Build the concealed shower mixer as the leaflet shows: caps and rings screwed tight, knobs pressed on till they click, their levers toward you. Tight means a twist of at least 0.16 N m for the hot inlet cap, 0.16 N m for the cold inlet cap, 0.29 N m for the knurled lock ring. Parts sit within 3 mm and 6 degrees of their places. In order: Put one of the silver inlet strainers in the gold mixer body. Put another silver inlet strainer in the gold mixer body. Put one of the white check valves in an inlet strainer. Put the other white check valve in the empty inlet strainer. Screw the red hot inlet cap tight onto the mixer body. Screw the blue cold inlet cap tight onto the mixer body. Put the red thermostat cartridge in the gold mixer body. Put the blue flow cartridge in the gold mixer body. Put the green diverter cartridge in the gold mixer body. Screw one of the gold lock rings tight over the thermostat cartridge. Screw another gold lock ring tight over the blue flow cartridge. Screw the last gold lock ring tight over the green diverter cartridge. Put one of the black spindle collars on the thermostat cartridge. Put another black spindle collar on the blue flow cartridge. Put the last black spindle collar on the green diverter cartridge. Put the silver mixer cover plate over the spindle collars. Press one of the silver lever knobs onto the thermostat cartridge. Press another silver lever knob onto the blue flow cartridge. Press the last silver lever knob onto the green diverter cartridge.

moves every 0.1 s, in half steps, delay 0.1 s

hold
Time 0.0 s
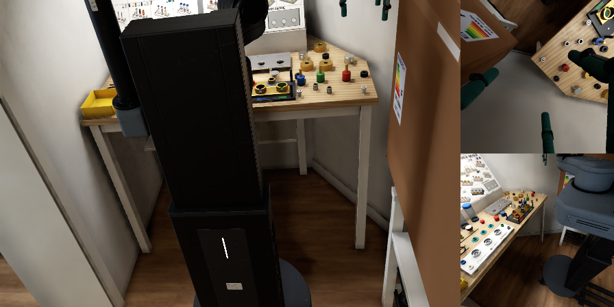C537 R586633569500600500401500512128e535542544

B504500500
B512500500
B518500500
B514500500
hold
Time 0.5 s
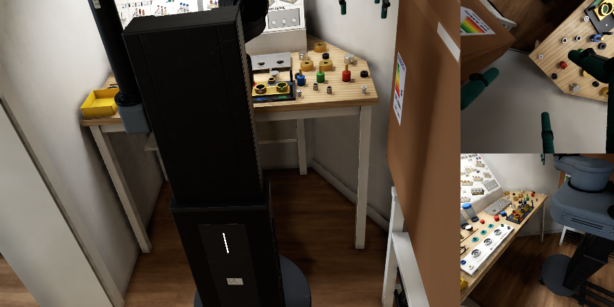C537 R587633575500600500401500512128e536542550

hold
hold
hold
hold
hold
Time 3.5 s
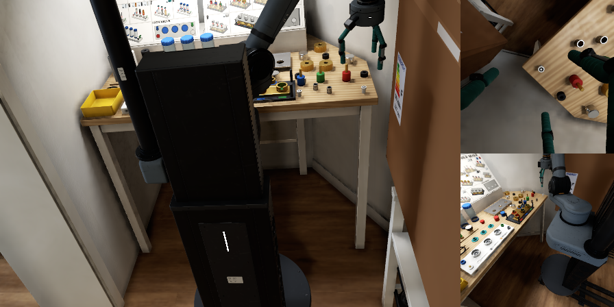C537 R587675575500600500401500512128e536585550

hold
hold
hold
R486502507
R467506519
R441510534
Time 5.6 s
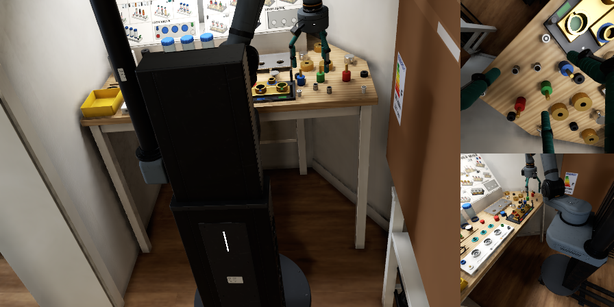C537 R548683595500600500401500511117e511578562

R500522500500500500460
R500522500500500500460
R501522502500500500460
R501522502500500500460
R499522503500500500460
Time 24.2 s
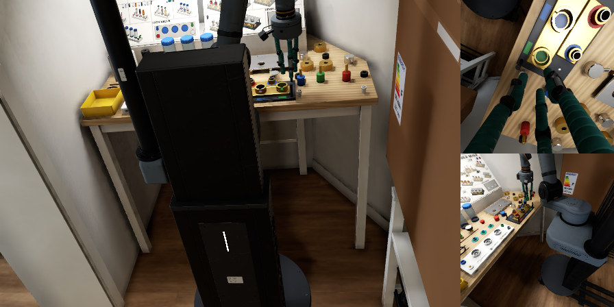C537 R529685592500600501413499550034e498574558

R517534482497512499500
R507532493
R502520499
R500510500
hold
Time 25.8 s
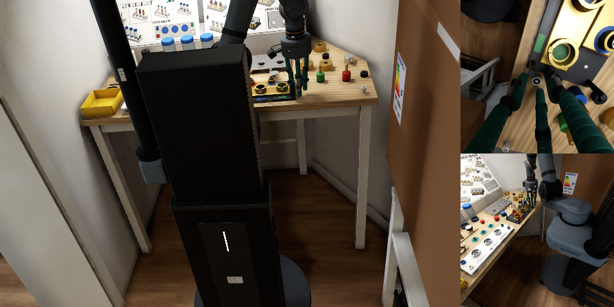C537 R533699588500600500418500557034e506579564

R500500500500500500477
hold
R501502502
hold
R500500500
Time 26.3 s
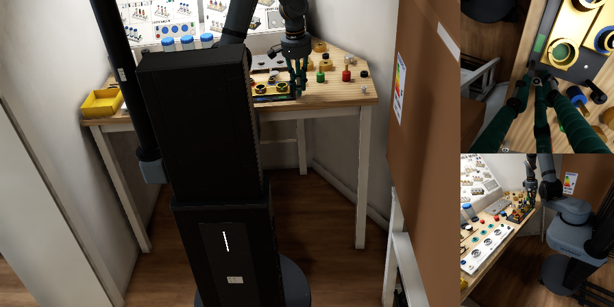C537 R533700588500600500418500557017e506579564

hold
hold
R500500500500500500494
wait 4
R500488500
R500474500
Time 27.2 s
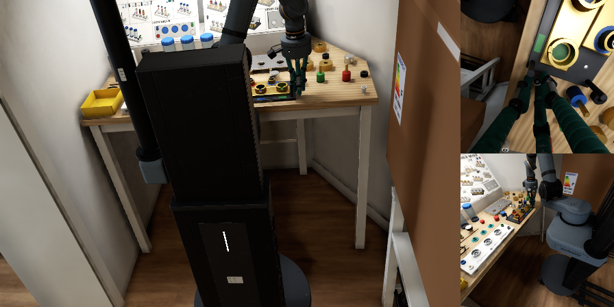C537 R533698588501600500418500557016e506578564

R498454501
R493442504
R474446515
R451458531
R425478543
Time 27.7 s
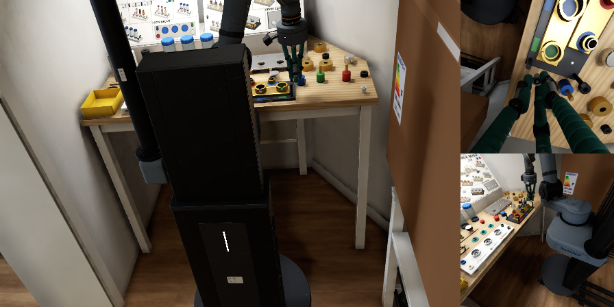C537 R527686591501600500418500557016e496573559

R408494549
R402498556
R404494557
R406492558
R414494555
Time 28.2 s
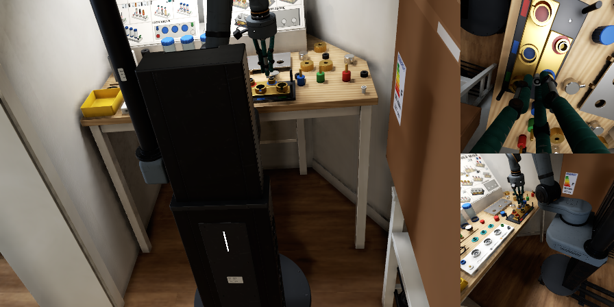C537 R502684606501600499418501557016e481573565

R432502543
R454512528
R477516513
R494512506
R500508500
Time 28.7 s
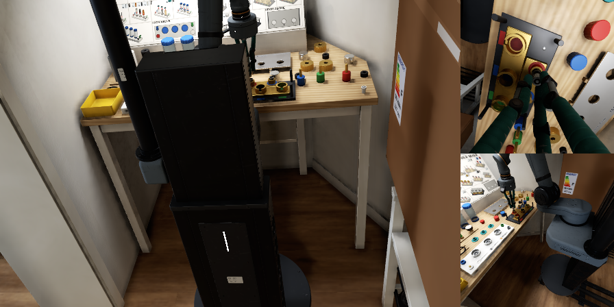C537 R491686613500600500418501557016e475575569

hold
hold
hold
R502502499
R502506496
R502508496
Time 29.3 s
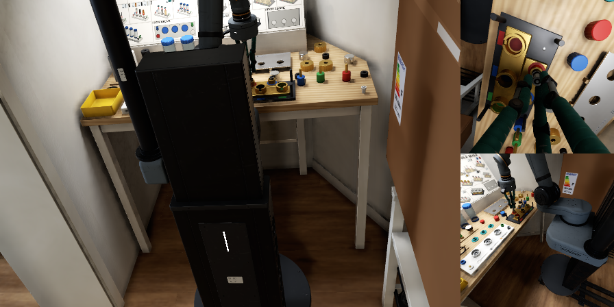C537 R491687612500600500418500557016e476575570

R501508497
R500510500
R498510501
R500508500
R500508500
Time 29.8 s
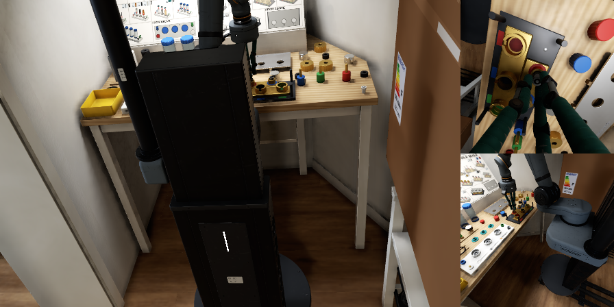C537 R491690612500600500418500557016e476576571

R500510500
R500510500
R500508500
hold
hold
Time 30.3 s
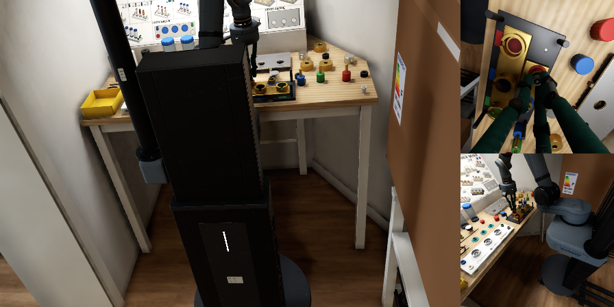C537 R491692612500600500418500557016e476577572

hold
R500500500500500500515
R500500500500500500511
hold
hold
hold
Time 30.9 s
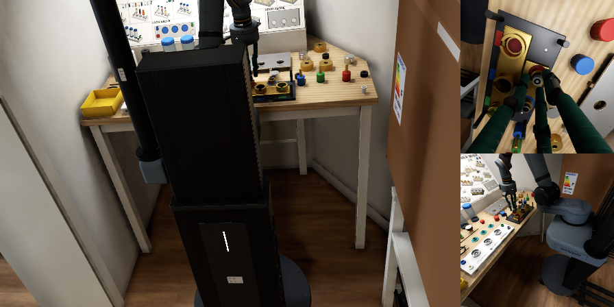C537 R491692612500600500418500557027e476577572

hold
R502494499
R502484499
R514476496500500500506
R533474488
R560482479
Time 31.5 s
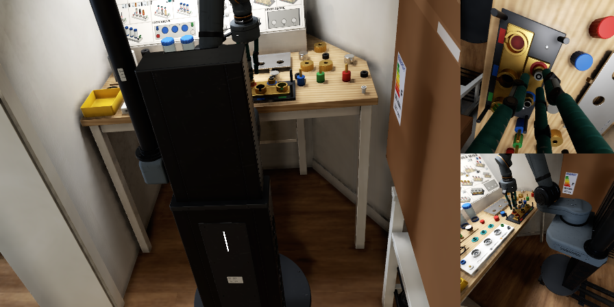C537 R496687610500600500418500557033e478575569

R585494472
R598502466
R599506465
R598506466
R596506464
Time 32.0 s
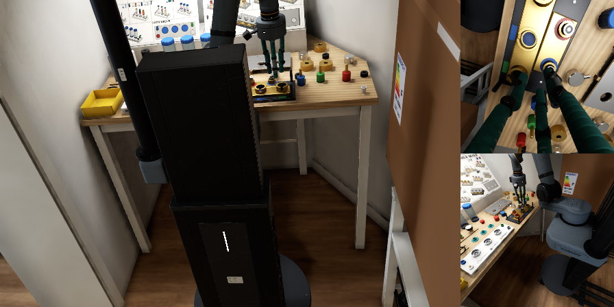C537 R522687602500600500418500557034e493575566

R598506463
R601508464
R604508464
R605508463
R603508463
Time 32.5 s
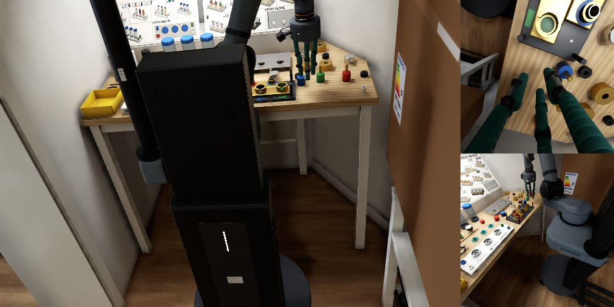C537 R547689593500600500418500557034e512579562

R599508465
R598508463
R598508463
R598506463
R595506466
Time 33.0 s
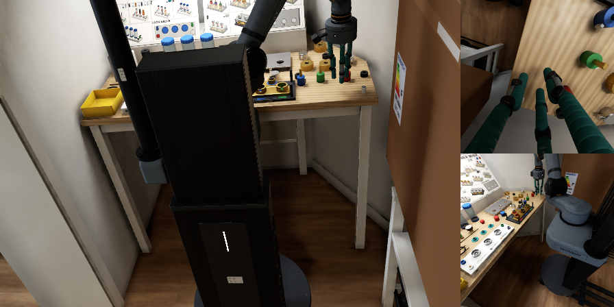C537 R574691583500600500418500557034e531586558

R579506471
R555504482
R531502492
R511500498
hold
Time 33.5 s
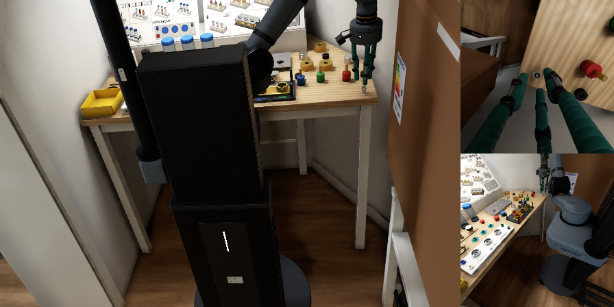C537 R587692579500600500418500557034e541592555

hold
hold
R501508502
R503518501
R503528501
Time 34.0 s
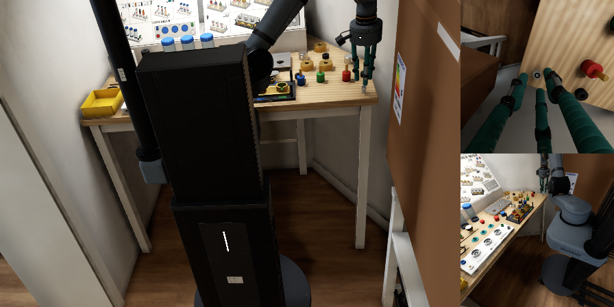C537 R588694579500600500418500557034e541592555

R500532500
R500526500
R500514500
R500506500
hold
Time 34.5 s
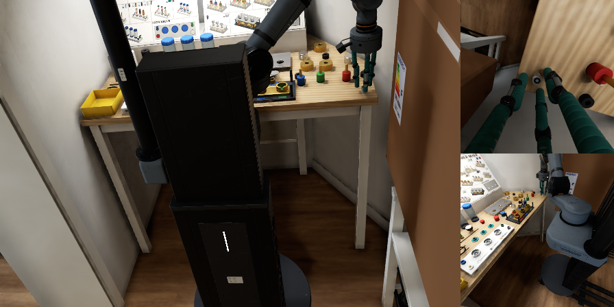C537 R588700579500600500418500557033e543595556

hold
R500500500500500500478
hold
hold
hold
hold
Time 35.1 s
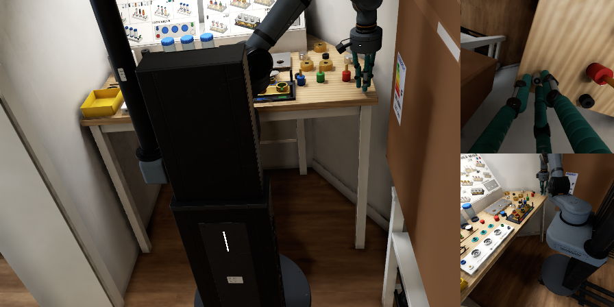C537 R588700579500600500418500557017e543595556

hold
hold
R501500502500500500494
hold
hold
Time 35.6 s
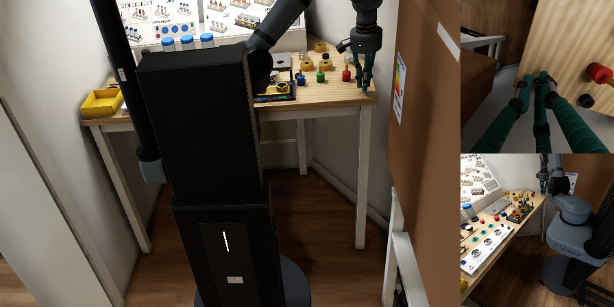C537 R588700579500600500418500557016e543595556

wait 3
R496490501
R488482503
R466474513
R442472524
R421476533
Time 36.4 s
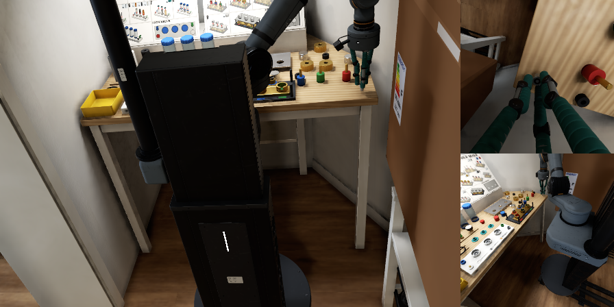C537 R583695581500600500418500557016e536590557

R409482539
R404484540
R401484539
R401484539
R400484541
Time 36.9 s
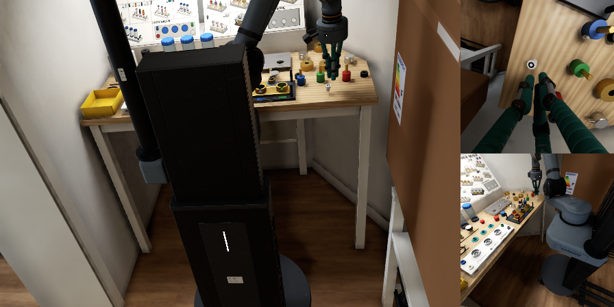C537 R558690591501600500418501557011e517581562

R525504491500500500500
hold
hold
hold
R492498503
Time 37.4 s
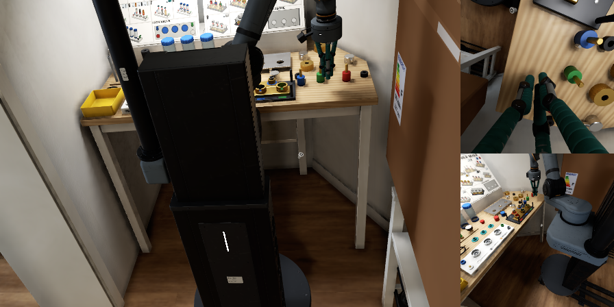C537 R559690591501600500418500557011e519582562

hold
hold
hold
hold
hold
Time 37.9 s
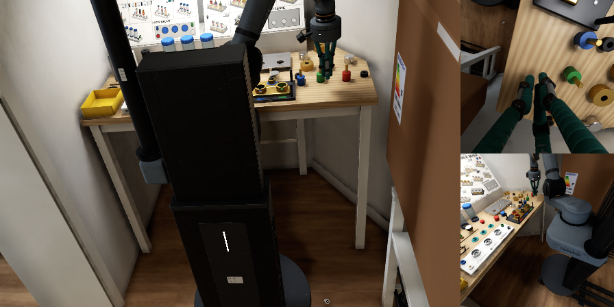C537 R558690591501600500418501557011e519582562

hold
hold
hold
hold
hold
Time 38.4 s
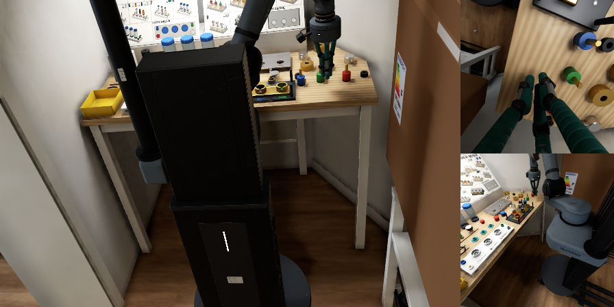C537 R558690591501600500418501557011e519582562

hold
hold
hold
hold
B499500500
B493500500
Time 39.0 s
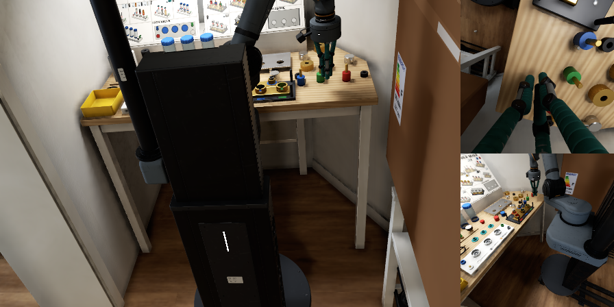C537 R558690591501600500418501557011e519582561

B484500500
B474500500
B464500500
B455500500
B448499500
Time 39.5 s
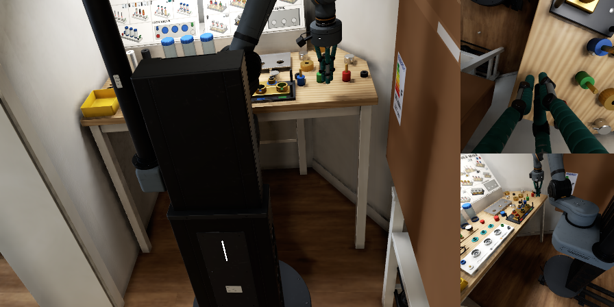C537 R556690578501600500418501557011e517582546

B443499500
B438500500
B434500501
B432500501
B432499500
